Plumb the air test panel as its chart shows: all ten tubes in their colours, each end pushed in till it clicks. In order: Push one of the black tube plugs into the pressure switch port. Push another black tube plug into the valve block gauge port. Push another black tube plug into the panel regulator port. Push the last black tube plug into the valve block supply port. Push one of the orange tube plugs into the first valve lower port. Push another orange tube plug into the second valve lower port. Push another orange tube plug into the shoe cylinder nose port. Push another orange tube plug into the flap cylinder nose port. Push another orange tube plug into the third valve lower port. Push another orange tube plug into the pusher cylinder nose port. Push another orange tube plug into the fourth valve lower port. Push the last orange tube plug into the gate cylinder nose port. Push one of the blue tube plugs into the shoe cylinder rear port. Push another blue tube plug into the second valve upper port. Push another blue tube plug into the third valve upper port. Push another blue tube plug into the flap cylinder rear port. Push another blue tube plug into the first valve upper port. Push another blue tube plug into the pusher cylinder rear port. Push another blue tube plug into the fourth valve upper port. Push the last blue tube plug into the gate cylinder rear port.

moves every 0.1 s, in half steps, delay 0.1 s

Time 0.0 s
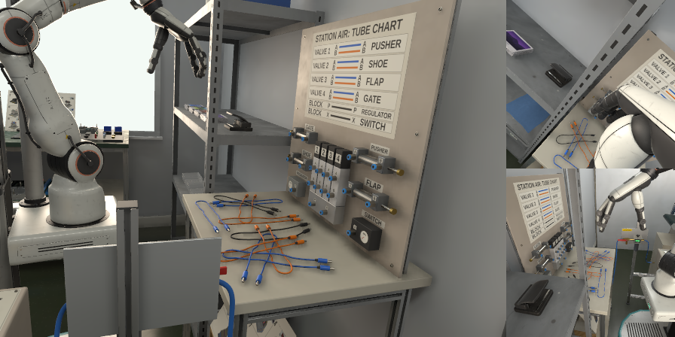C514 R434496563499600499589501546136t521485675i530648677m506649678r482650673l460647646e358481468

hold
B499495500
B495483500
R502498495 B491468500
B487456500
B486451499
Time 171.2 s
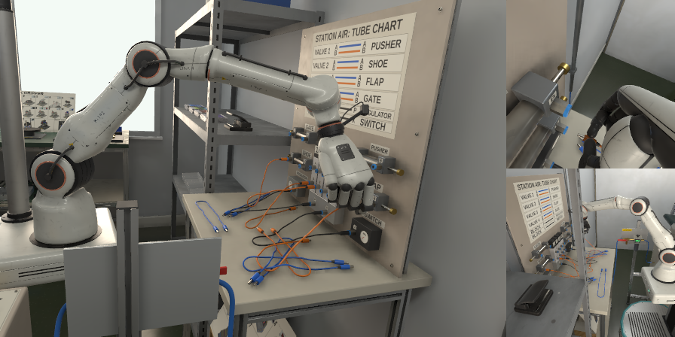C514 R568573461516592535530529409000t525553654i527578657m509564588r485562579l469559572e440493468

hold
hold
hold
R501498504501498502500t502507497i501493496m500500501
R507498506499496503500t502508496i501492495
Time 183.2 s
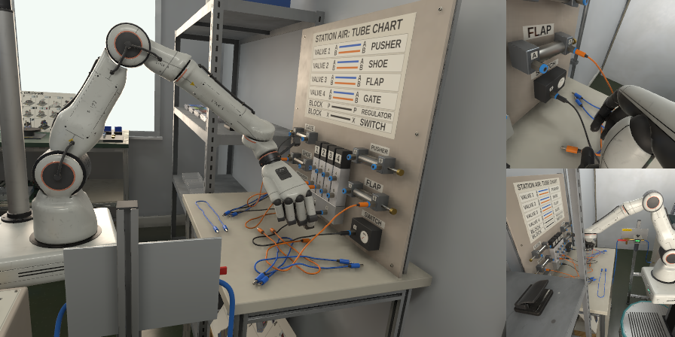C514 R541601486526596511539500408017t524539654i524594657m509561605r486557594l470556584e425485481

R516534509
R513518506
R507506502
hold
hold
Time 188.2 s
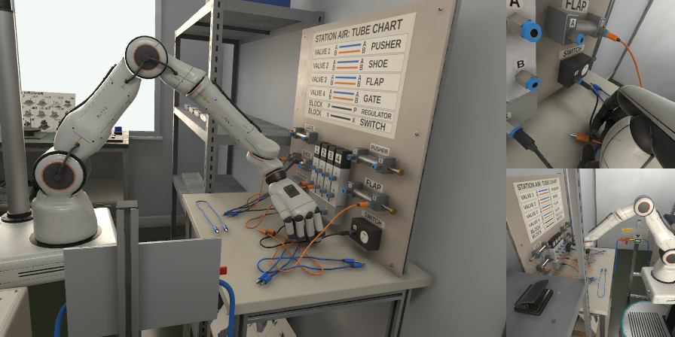C514 R548611491524596513550500413009t524544655i525588657m509562605r486557594l470556585e432489484

hold
R499498498
hold
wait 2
R497502499
R497506499
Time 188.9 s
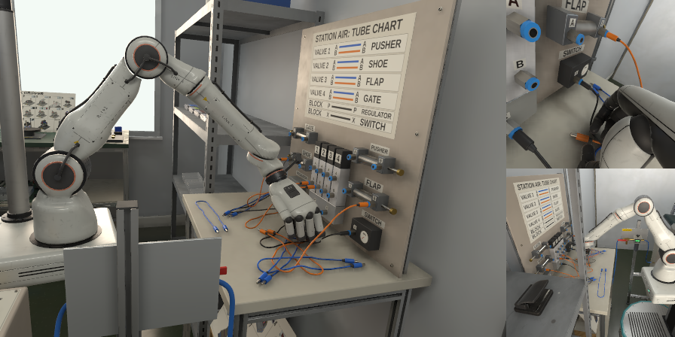C514 R548611491524596513550500413010t524544655i525589657m509562605r486557594l470556585e432489484

R500506500
R500506500i500500499
R497506499
R497506499
R497508499
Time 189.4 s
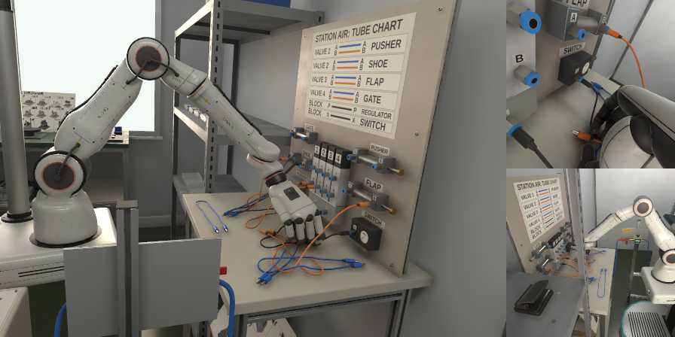C514 R549613491524596513550500413010t524544655i525589655m509562605r486557594l470556585e433490484

R497510499i499501501
R498498501i499501502
hold
Ri499501502
R497500499
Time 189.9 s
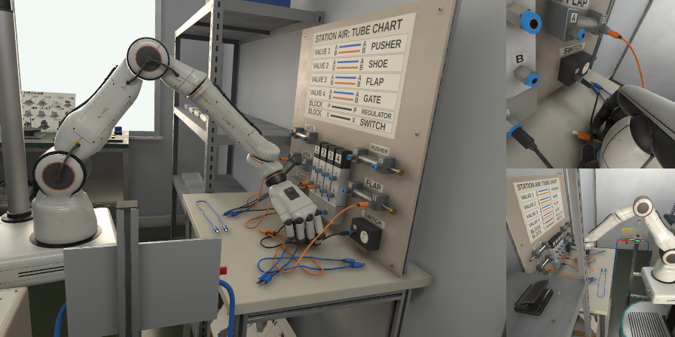C514 R549612491524596513550500413010t524544655i525589656m509562605r486557594l470556585e433490484

hold
hold
Rt500504500i500496501
Rt500505500i501495500
Ri501495500
Rt500503500i501494500
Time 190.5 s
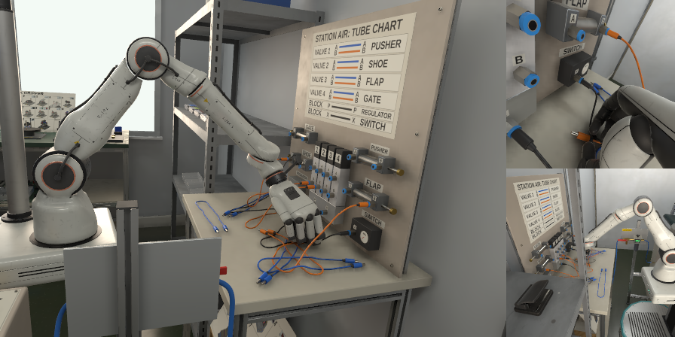C514 R549612491524596513550500413004t524549655i526586657m509562605r486557594l470556585e433490484

Rt500502500i500495500
R496502501t500503500i499500500
Rt500503500
Rt500504500i500501500
Rt500504500
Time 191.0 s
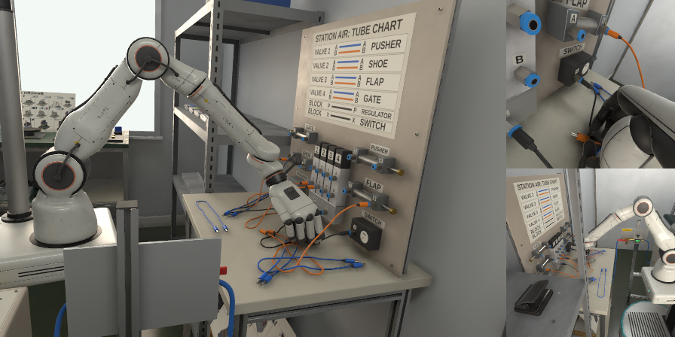C514 R549612491524596513550500413000t524553655i525584657m509562605r486557594l470556585e433490484

Rt500504500
Rt500501499i500497499r500500499
Rt500502498i500495498m500500497r500500497l501500498
Rm500500496r500501496l501500497
Ri501496499m500500496l500501497
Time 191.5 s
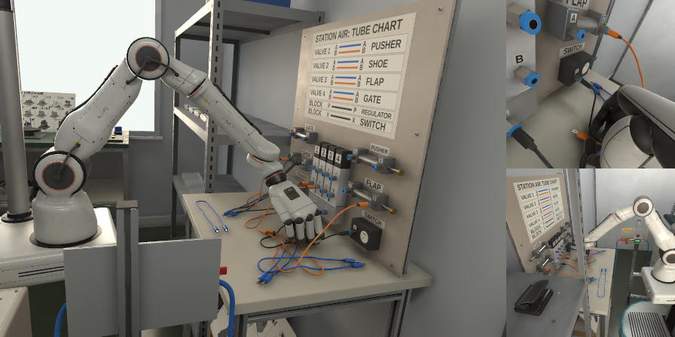C514 R549612491524596513550500413000t525556654i526582656m509562603r486557592l470556584e433490484

Rt501502499i501496499m500500497r500501497l500501497
Rt501503498m500500497r500501497l500501497
Rt501504498i501495498m500500497
R498502501t500505498i500494498r500500498l501500498
Ri501494497m500500498r500500498
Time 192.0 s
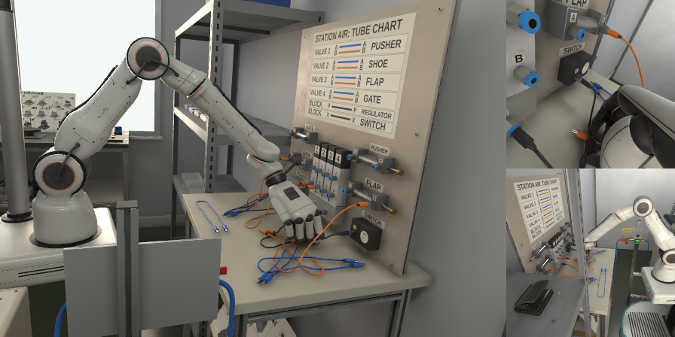C514 R549613491524596513550500413000t525556654i526582656m509562598r486558587l470557579e433490484

Rt501506497i501493497m500500498l500500498
Rt501507497i501492497m500500498r500501498
Rm500500498
Rt501508496i502491496r500501498l501501499
Rt501509496m500500499
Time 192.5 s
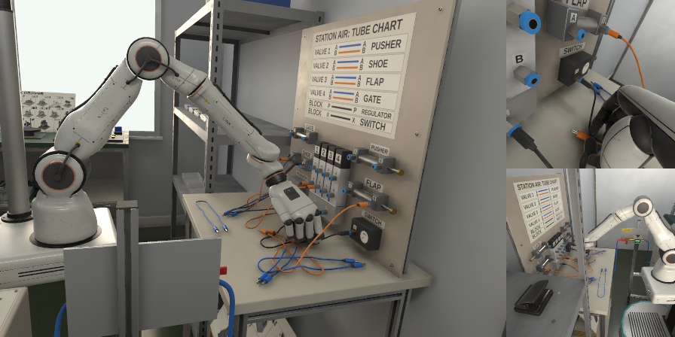C514 R549612491524596513550500413000t525556654i526581656m509562595r486559584l469557577e433490484

Rt501510495i502490495m500501499l501501499
Rt501509495
Rt501503498i501495497m500500503r500499502l501499502
R497500499t500495500i500502499m500498506l501498504
R497498499t500490501i499505500m500500504r500496506l500499503
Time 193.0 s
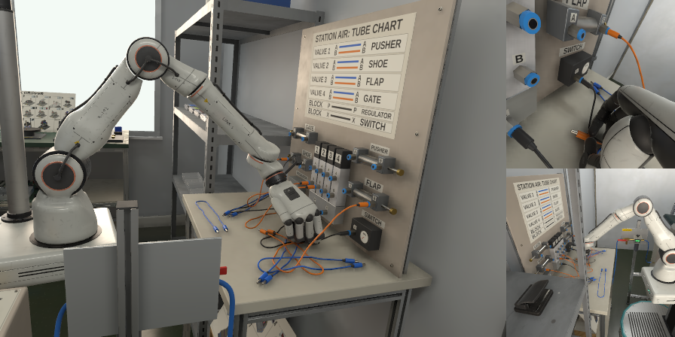C514 R549613491524596513550500413000t525556654i526581656m509562596r486559585l470557577e433490484

Rt500490501i499506501m500500503r500497505l500499502
R498496501t500494501i499505502m500500503r500498504l500499502
R500496500t500499500m499500503r500500503l500500502
R505496502i499502501m499500503r500501502l500500502
R508496503m500500503l500500503
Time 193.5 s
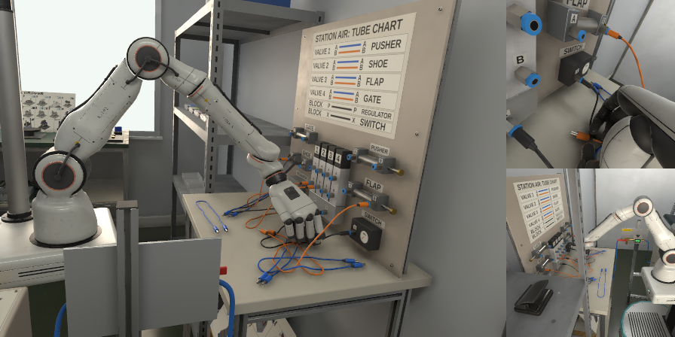C514 R549612491524596513550500413007t525546654i525588657m509562602r486556592l469556582e433490484

R505496502m500500503r499501502
R502498499l501500502
Rr500501501
Ri500499500
hold
